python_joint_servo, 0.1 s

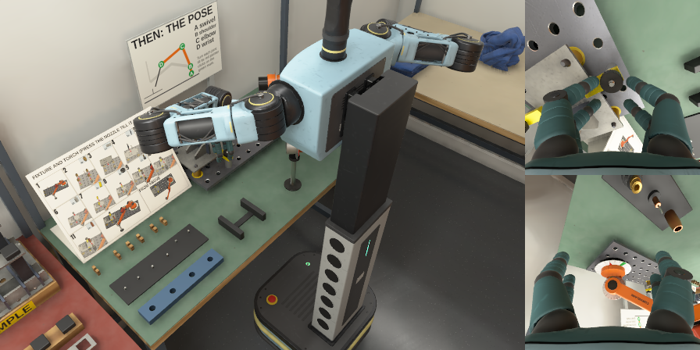R joints 97 144 -110 135 97 -62 -140, 251 -419 1041, 41 29 -87, -58 81 0, 112, tips 19 -66 131, 19 66 131, -19 66 131, -19 -66 131. L joints 78 46 -104 122 70 -75 50, 358 134 956, 0 0 -100, -88 48 0, 35, tips 19 26 131, 19 -26 131, -19 -25 131, -19 25 131. Torso joints 825. Base. Camera -520 880 1987, 48 -52 -70, -74 -68 -1
right.servo_j([1.690, 2.518, -1.923, 2.358, 1.696, -1.077, -2.444])
right.gripper.move(0.112)
right.move_thumb(0.019, -0.066, 0.131)
right.move_index(0.019, 0.066, 0.131)
right.move_middle(-0.019, 0.066, 0.131)
right.move_ring(-0.019, -0.066, 0.131)
left.servo_j([1.367, 0.809, -1.823, 2.122, 1.230, -1.309, 0.877])
left.gripper.move(0.035)
left.move_thumb(0.019, 0.026, 0.131)
left.move_index(0.019, -0.026, 0.131)
left.move_middle(-0.019, -0.025, 0.131)
left.move_ring(-0.019, 0.025, 0.131)
torso.move(0.825)
base.move(0.000, 0.000, 0.000)

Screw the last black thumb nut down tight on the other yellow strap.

left.servo_j([1.297, 0.837, -1.764, 2.163, 1.187, -1.352, 1.516])
left.move_index(0.019, -0.025, 0.131)
